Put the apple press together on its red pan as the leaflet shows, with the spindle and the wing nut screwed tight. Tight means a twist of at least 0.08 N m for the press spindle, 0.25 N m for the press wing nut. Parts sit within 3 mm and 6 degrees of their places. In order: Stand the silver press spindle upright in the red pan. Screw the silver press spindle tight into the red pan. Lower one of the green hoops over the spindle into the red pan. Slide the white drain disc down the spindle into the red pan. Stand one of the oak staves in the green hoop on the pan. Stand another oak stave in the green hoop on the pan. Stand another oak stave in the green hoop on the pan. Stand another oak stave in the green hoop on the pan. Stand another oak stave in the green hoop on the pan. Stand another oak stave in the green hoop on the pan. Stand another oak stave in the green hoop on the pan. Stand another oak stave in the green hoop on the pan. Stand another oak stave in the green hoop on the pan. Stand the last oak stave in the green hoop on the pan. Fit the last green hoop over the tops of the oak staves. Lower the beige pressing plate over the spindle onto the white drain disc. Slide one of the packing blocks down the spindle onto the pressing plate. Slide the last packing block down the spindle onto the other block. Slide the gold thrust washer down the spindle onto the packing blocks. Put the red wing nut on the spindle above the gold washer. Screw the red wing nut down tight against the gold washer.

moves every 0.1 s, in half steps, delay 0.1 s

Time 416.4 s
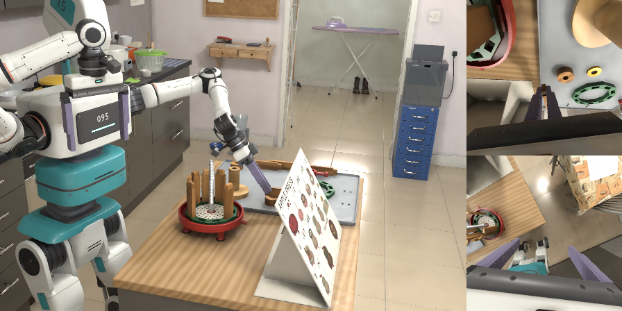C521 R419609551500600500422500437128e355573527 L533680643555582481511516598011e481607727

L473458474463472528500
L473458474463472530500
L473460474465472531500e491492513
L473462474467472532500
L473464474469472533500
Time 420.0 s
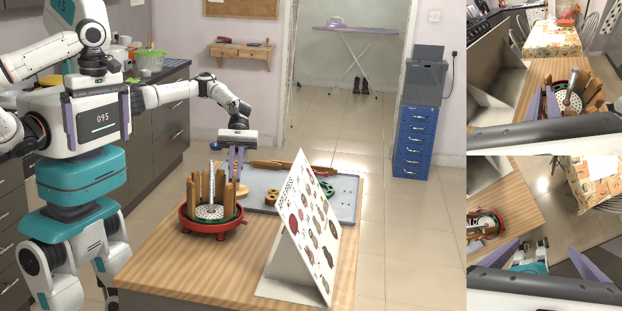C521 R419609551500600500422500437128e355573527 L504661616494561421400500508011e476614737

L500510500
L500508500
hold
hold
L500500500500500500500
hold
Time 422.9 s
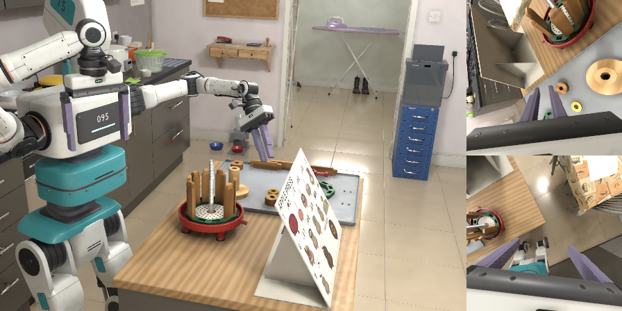C521 R419609551500600500422500437128e355573527 L535661663528576442439561551023e461617753

L564528593530522457500
L564528591532522458500
L564532593533522459500
L564534593535522460500
L564536593537522461500
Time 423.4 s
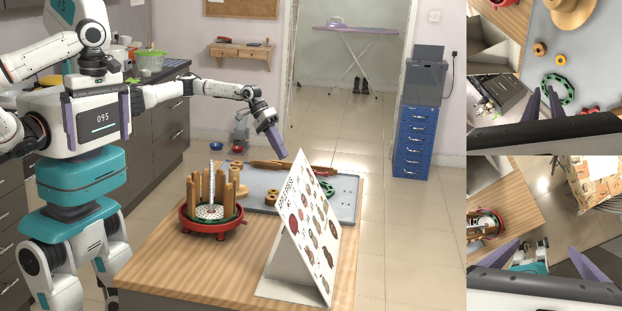C521 R419609551500600500422500437128e355573527 L552668688547576455479559578020e456619757

L564536593537522461500
L564538593539520462500
L564538593540520463500
L562538588540518467500
L558538583539516469500
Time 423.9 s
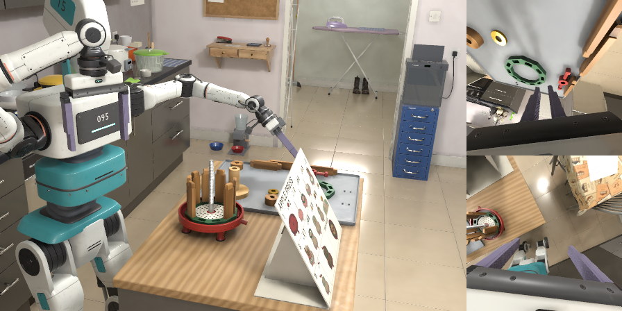C521 R419609551500600500422500437128e355573527 L569678714566569470513529595020e455620758

L545532568532514474500
L533524549521510482500
L521512525512504491500
hold
L502500501
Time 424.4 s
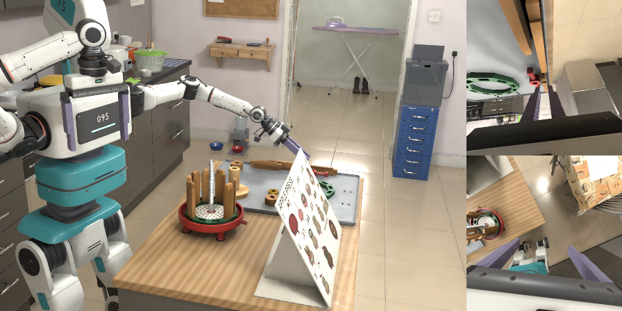C521 R419609551500600500422500437128e355573527 L580686730576562479527501596020e458621755

hold
hold
L500518500
L499536502
L499542502
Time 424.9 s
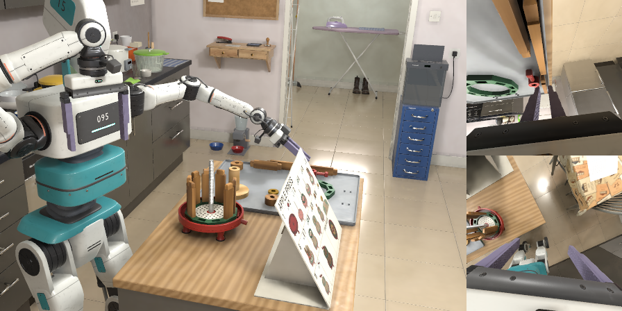C521 R419609551500600500422500437128e355573527 L580688730576562479526500596020e459621755

L500538500500500500480
L499524502
hold
hold
hold
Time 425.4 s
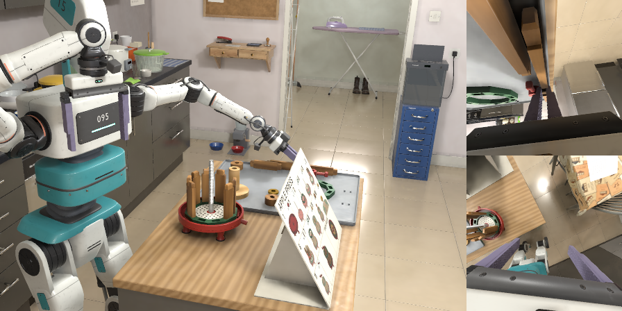C521 R419609551500600500422500437128e355573527 L580695731576562479527500596011e461623753

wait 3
L501478498
L498454495503502499500
L489436483510510498500
L478428473520520497500
L469432461530530495500
